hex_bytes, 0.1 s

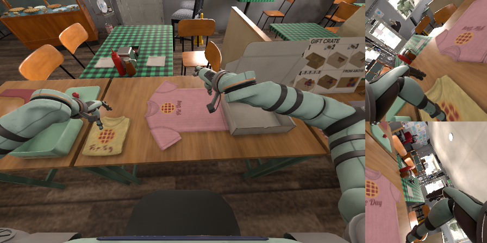R 80 312 401, 3 83 56, -60 -43 68, 81, tips 13 -10 103, 18 89 104, 3 90 105. L -329 416 309, 0 100 0, 0 0 -100, 81, tips 13 10 103, 18 -89 104, 3 -90 105. Base. Head 0 47. Camera 542, 0 82 57, 100 0 0

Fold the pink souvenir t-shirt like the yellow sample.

79571B8A093B89795D000800800800800800800800800800800800800800800800000800800800800800800800800800800800800800800
